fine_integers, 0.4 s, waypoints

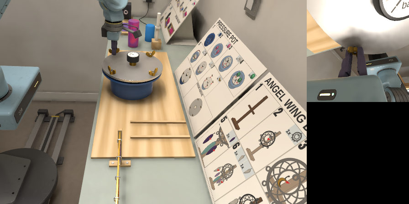R 513 120 138, 0 0 -100, -11 -99 0, 13. Base. Camera 565 -737 549, 11 79 -60, 99 -8 8
51321,12032,13831,-31335,1746,5,1349,0,0,0

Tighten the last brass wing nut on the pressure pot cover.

51010,12133,13828,-30699,6541,-14,0,1,14,2
